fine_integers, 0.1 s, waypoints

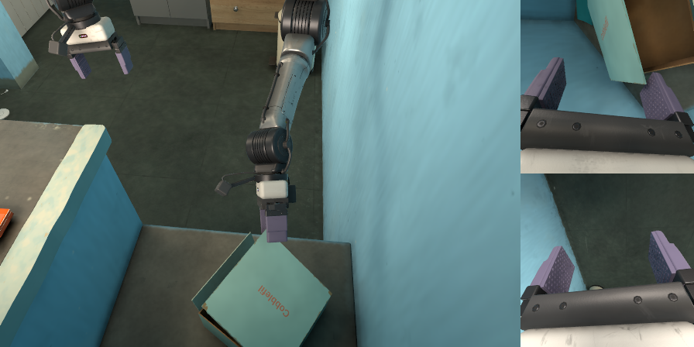R 437 -82 378, 6 18 -98, 45 -88 -13, 94. L 556 420 227, 67 41 -62, -49 -38 -78, 94. Base. Camera 877 566 863, -54 -30 -78, -48 88 0
43674,-8193,37761,-28962,-6853,-1516,9400,55585,41950,22734,-20536,10560,-5758,9400,0,0,0

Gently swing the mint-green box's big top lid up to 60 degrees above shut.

43678,-8196,37764,-28967,-6854,-1519,9400,55689,44708,26479,-20911,10199,-5634,9400,10,7,-3
